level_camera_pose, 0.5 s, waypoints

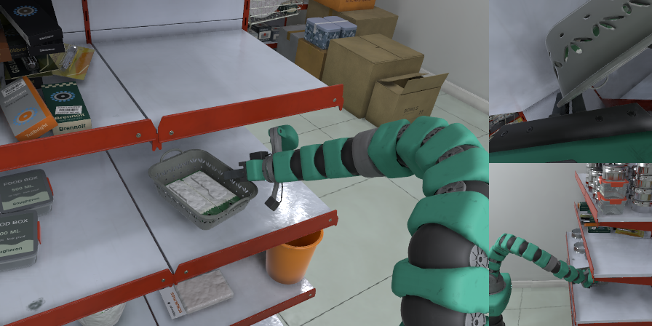R 27 664 896, -74 52 43, -65 -39 -65, 7. Camera 764, 5 57 82, 100 -9 0
R507666474426552543435461435007

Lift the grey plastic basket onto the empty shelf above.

R536643440432552552427459446000
